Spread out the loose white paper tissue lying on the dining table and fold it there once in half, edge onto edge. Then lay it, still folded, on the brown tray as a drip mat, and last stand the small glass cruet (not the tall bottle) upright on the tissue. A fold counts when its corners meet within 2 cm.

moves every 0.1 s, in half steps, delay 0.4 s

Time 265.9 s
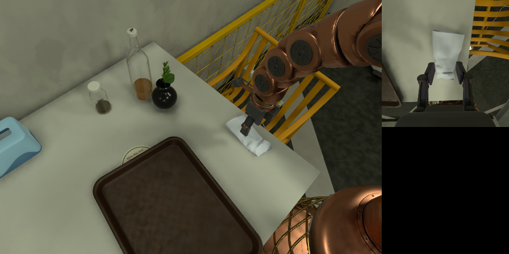C559 R551665352499600500572500570048e571553323

R493500500500464500500
R492500501500464500500
R492500501500464500500
R492500501500464500500
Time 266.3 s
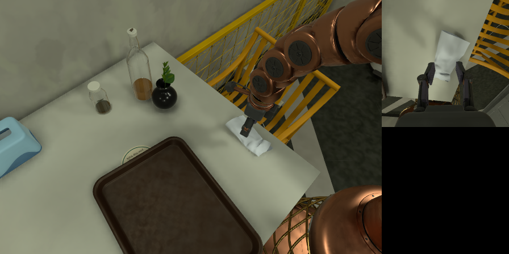C559 R550665352500600500552500585048e571553325

R493500503500464500500
R492502501500464500500
R492500501499464502500
R492500501499464502500
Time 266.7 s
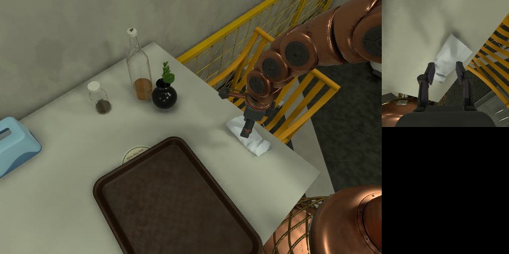C559 R548665352500600500527500596048e571553326

R493502503502464501500
R493504503502464501500
R492504501500464500500
R492502501500464500500
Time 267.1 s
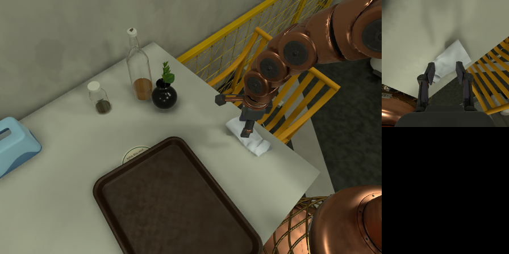C559 R547665352500600500504500600048e571553328

R493504500500464500500
R493506500500466500500
R492510501500466500500
R494512501500470500500
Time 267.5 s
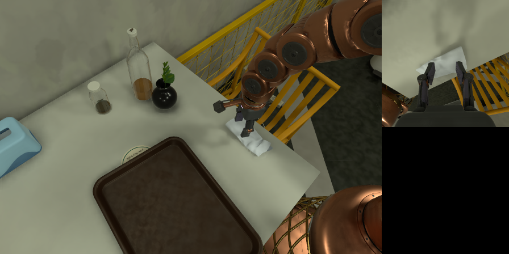C559 R545666353500600500474500597048e571554330

R494514501500476500500
R496512499500480500500
R497508500500486500500
R500504500500492500500
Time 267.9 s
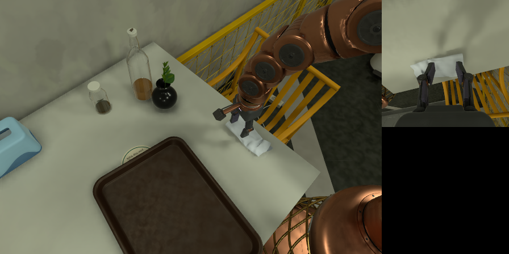C559 R543667353500600500451500587048e571555332

R500502500
hold
hold
R500504500
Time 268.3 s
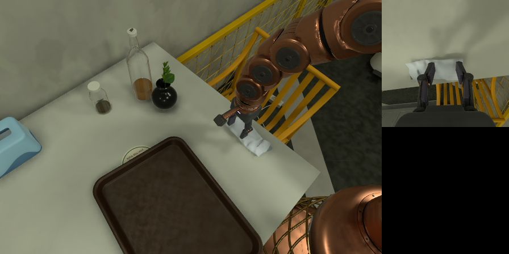C559 R542670353500600500440500580048e570557334

R502508501
R502514501
R502518501
R502520501
R502518501
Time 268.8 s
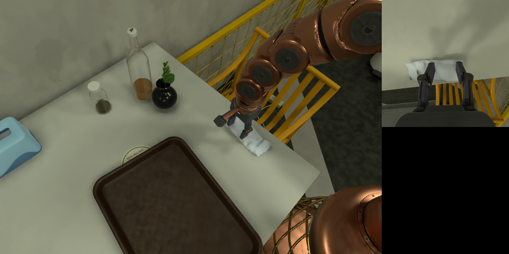C559 R542670353500600500439500579048e570557334

R500518500
R500518500
R500514500
R500510500
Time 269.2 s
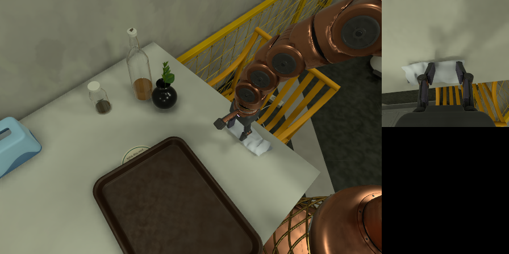C559 R543674353500600500439500580048e569560335

hold
hold
hold
hold
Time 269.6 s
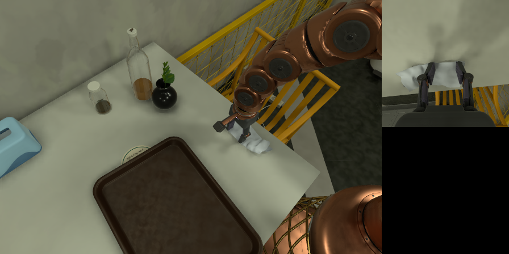C559 R543678353500600500439500580048e568562336

hold
R500500500
R500498500
R497492500
R497488500
R500486500
R502482501
R500478500
R500476500
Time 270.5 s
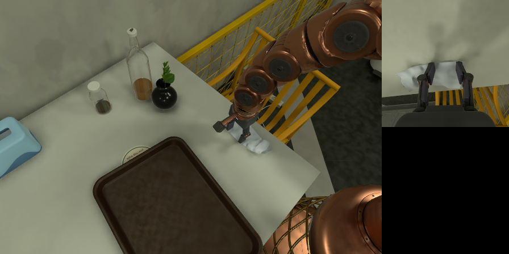C559 R542677353500600500439500580048e568562336

R500484500
hold
hold
hold
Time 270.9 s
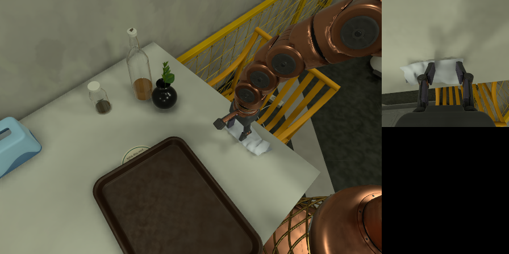C559 R542673353500600500439500580048e569560335

R507490497500502500474
R515480493
R524478490500504500500
R532482486500504500500
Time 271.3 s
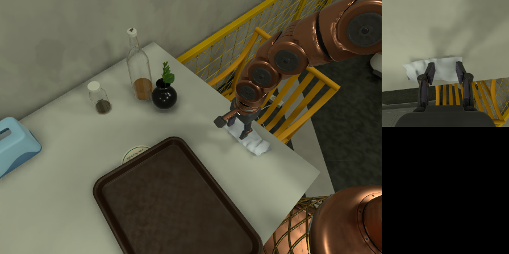C559 R542671353500600500439500580048e570558335

R539488484500504500500
R542494483
R548500481498500499500
R550500479
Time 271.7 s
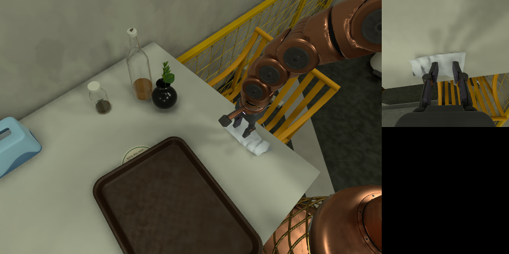C559 R546668352500600500441500581028e573555333

R541498485
R533500489
R518500496
R506500499
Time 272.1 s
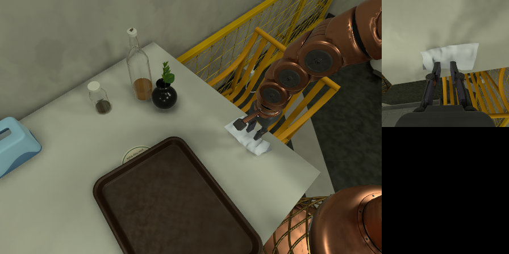C559 R556667348500600500442499581022e580552330

hold
hold
R500506503
R502512501
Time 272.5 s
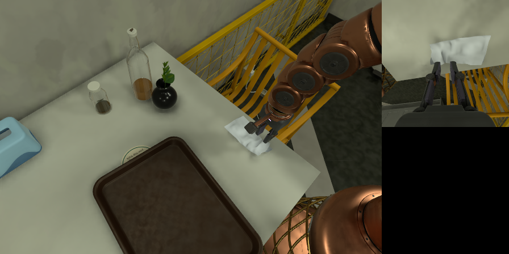C559 R561667346500600500442500581022e585551329

R502518501
R502522501
R504524501
R504524501
R502524501
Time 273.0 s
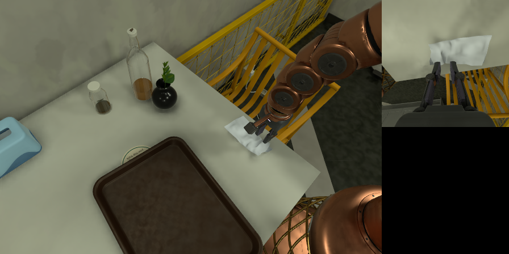C559 R561668346500600500442500581022e584552330

R500524500
R500520500
R500516500
hold
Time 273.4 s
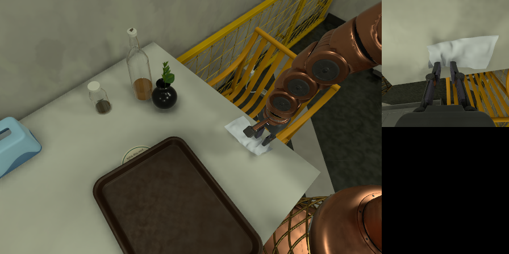C559 R562673346500600500442500581022e582555332

hold
hold
hold
hold
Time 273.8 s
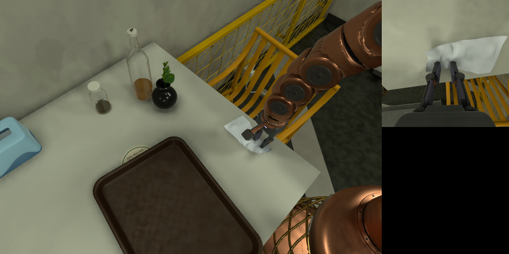C559 R562677346500600500442500581022e580558334

hold
R504504495500500500509
R506504492
R506504492
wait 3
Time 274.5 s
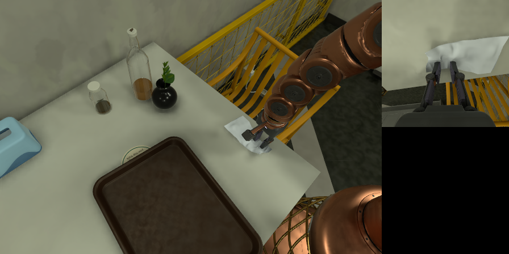C559 R562677346500600500442500581022e580558333

hold
hold
R504504495497500498508
R505504494495500496500
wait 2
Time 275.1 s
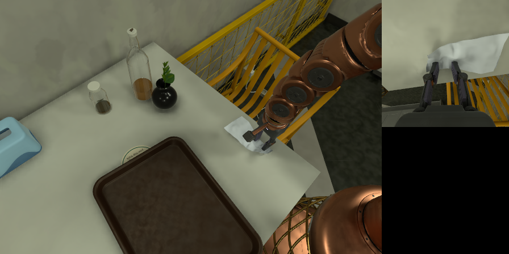C559 R563678345500600500442500581030e581558333

hold
hold
hold
R502500497
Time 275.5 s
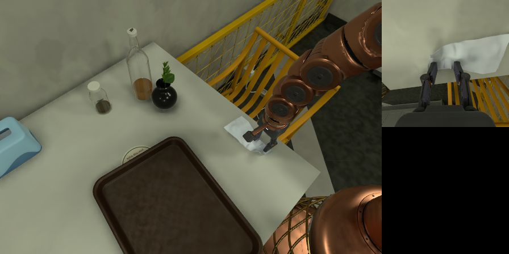C559 R563678345501600499442502581038e581558333

R502498497
R501498498
R500496500
R500492500
R500488500
R500486500
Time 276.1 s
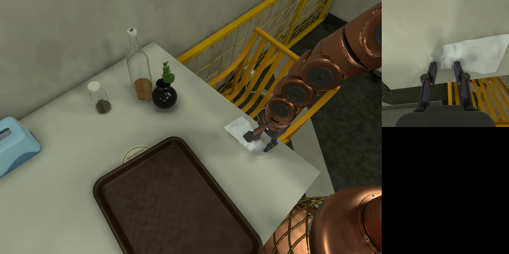C559 R563677345501600499442502581038e581558333

R498484499
R498482499
R498480499
R500478500
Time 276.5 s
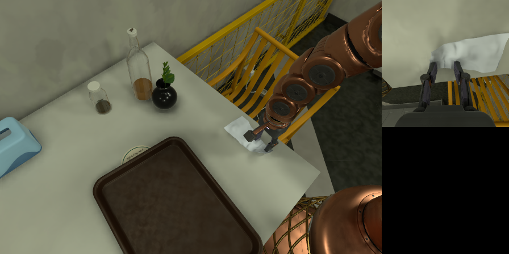C559 R563676344501600498442502581038e582557333

R502474501
R500474503
R499474502
R497478500
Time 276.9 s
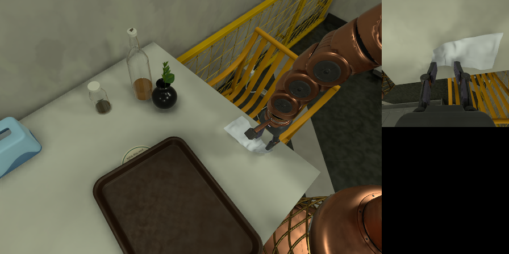C559 R563672344501600498442502581038e583554331

R499484502
R499492502
hold
hold
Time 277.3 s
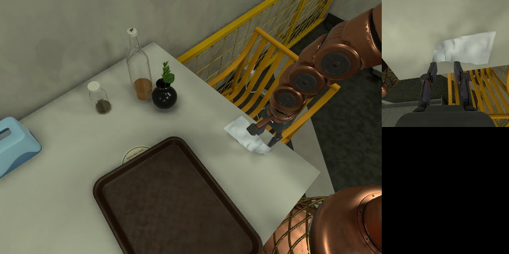C559 R563667344501600498442502581038e586550329

hold
R501500498502502501485
R501498496504504501500
R500498490509510501500
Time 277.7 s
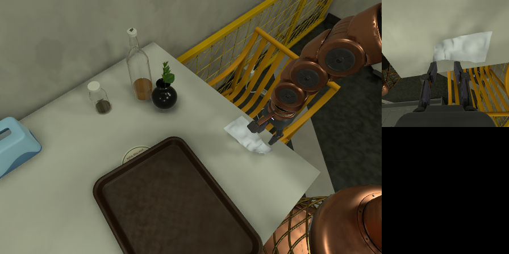C559 R563664344501600498442502581038e587549329

R496498485512514504500
R495498479515518506500
R498498476518520506500
R496498478521524505500
R498500479521524505500
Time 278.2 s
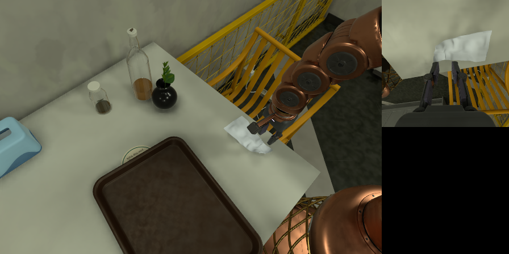C559 R563664343501600501445499584025e586548325

R498500482520524507500
R497498483520524507500
R495496486516518504500e483508438
R499498492509510501500
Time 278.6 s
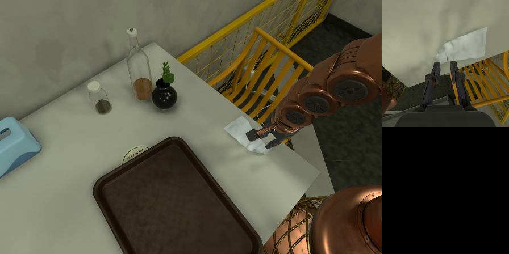C559 R562664339497599515458486590023e582547311

hold
hold
R498500499500504500500
R496500499503508500500
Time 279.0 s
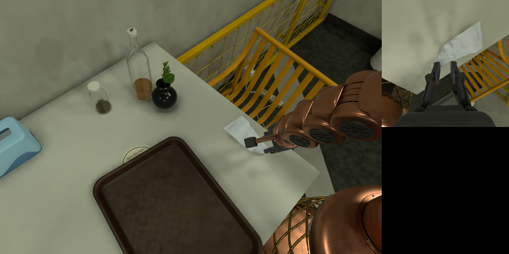C559 R561664335496596529474471592023e578549295

R494502498506516502500
R491502496510524503500
R489502495512530504500
R487502493512532504500
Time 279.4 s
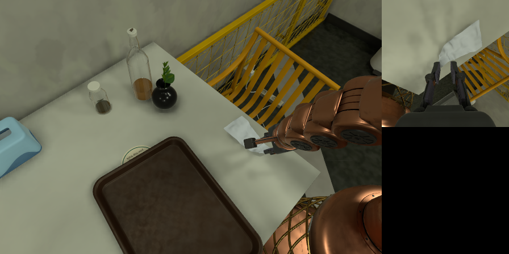C559 R561663335497595530477470593023e577549293

R492502494512532504500
R492504494515532503500
R492506494517530500500
R491506491520528497500
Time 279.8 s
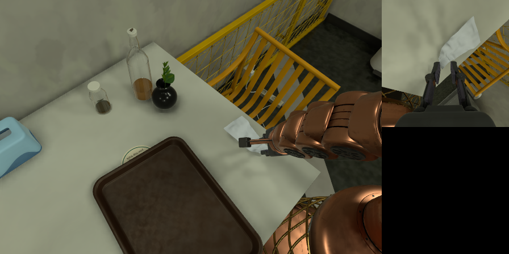C559 R559664334501593536492464593023e572553285

R491506491521526495500
R491508491522524494500
R495512489521524491500
R498512489520522492500
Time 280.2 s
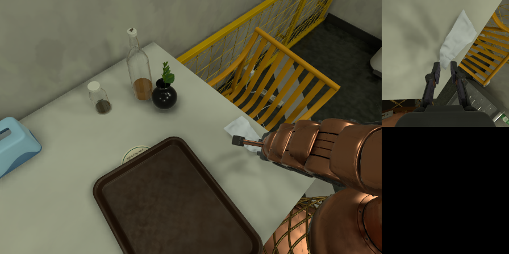C559 R558665333508589545514454588023e565560272

R497510490516516494500
R499508494510510497500e489526485
hold
R502500501500502500500
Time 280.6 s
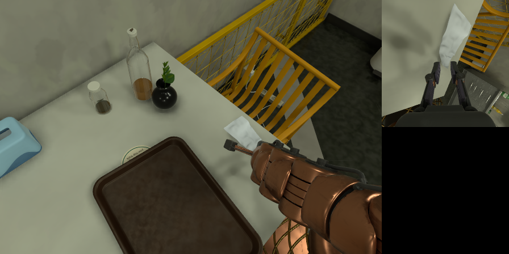C559 R556667331522580556527440575023e558573256

hold
hold
R503504502
R504510508
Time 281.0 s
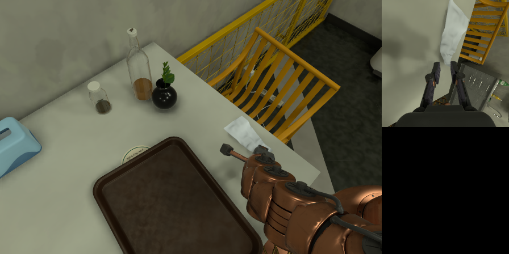C559 R556668329528574560532433567023e556580251

R506516512
R507518515
R507518515
R508518513
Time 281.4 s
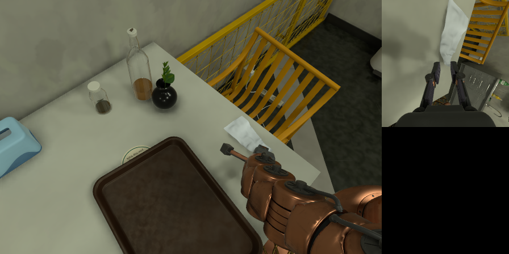C559 R556669330529574560532433567023e556580252

R506516512
R504512508
R501506506
hold
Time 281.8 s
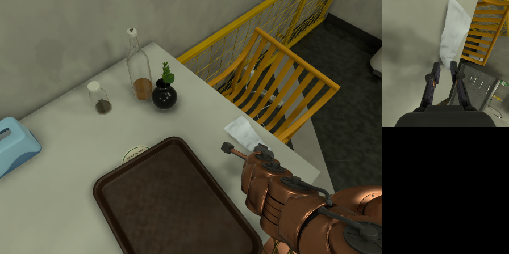C559 R557673333529575560532433567023e554583254

hold
hold
hold
R500502500500500500488
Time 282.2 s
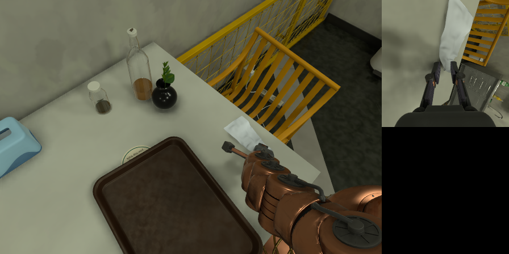C559 R558675334529574560532433567023e552585256

R500504503
R502506504
R502506504
hold
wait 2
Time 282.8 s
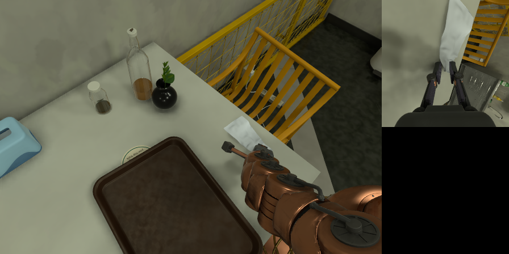C559 R558675335529574560532433567015e552585256

hold
R500500500500500500488
hold
hold
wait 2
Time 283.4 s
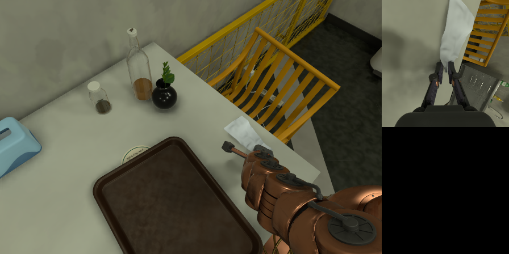C559 R559676335529574560532433567011e552586257

hold
hold
hold
hold
